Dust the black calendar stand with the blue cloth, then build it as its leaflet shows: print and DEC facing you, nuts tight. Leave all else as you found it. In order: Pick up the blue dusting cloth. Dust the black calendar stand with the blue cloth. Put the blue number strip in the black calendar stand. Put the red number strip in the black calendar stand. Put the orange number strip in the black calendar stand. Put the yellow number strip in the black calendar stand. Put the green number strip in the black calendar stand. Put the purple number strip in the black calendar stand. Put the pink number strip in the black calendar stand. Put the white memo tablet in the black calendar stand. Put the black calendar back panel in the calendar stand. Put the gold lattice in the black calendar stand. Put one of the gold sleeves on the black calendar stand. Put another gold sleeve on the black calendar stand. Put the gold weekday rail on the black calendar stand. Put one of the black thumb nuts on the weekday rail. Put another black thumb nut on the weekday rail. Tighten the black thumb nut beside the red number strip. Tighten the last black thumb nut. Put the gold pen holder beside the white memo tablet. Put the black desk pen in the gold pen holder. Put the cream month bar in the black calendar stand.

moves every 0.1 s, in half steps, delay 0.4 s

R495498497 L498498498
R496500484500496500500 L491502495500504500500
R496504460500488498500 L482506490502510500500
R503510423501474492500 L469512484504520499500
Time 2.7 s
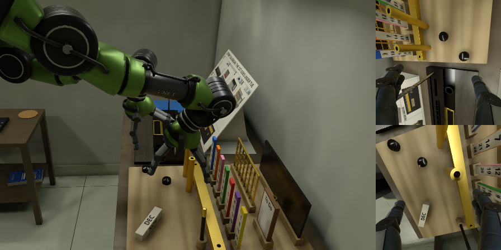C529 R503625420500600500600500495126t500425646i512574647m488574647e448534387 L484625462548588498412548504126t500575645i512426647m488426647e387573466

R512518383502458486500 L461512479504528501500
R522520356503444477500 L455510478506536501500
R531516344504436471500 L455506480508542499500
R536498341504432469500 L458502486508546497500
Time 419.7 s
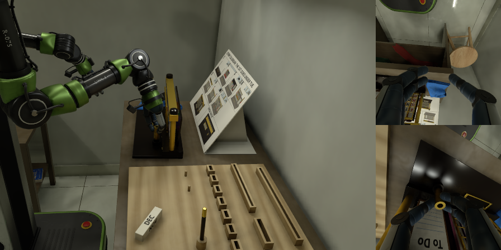C529 R482633491514597517441494580008t500487644i512512645m488513646e401592437 L414632565547588506486501599040t500529645i512472646m488472647e310558523

R498512498
R498510498
R500510500
R500512500
R500514500t500512495i500491496m500487494
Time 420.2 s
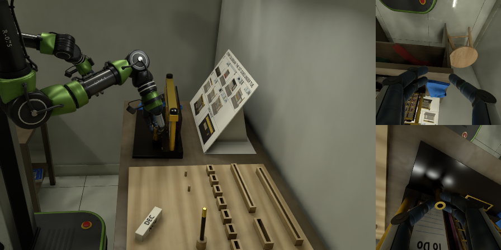C529 R481634491514598516441495580008t500487644i512512645m488513646e401592437 L414632566547588506486501599040t500529645i512472646m488472647e310558523

R500498498t500515493i500489495m500485493
hold
R500498498
hold
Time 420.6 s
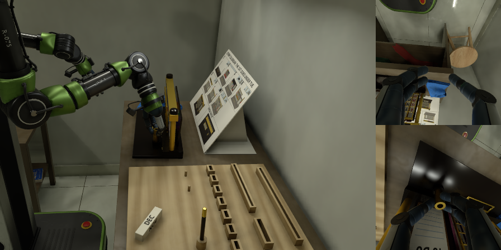C529 R481636491514598517441495580008t500487644i512512645m488513646e401592437 L414632565547588506486501599040t500529645i512472646m488472647e310558523

hold
hold
Rt500511496i500492497m500488495
R500498502502500502500
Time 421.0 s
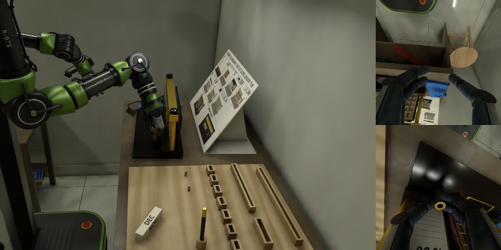C529 R481635491514598516441495580008t500487644i512512645m488512646e401592437 L414632565547588506486501599040t500529645i512472646m488472647e310558523

R501496504
hold
R500500502
R500504500
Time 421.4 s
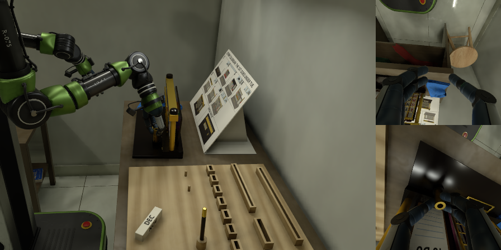C529 R481635491514598516441495580008t500487644i512512645m488512646e401592437 L414632565547588506486501599040t500529645i512472646m488472647e310558523

R500508498
R500512498
R500514498
R500514500
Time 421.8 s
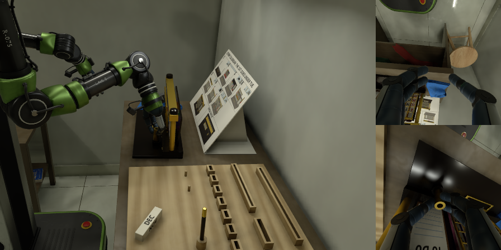C529 R481635491513598517441494580008t500487645i512512645m488512646e401592438 L414632565547588506486501599040t500529645i512472646m488472647e310558523

R500512500
R498512500
R498512500
R498510498
